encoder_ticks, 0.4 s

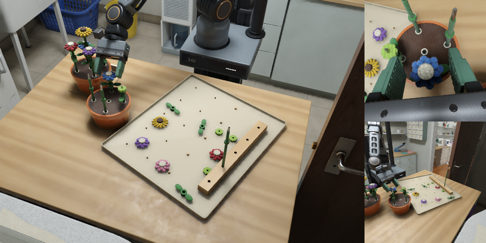R joints 32 22 109 80 30 74, 569 -211 159, 77 10 -63, 13 -99 0, 61. Torso joints 509. Base. Camera 1383 331 898, -66 -23 -71, -34 94 2
2417,2301,3283,2963,2394,2885,61,509,0,0,2048

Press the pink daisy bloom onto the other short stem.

2416,2294,3280,2945,2395,2906,62,509,0,0,2048
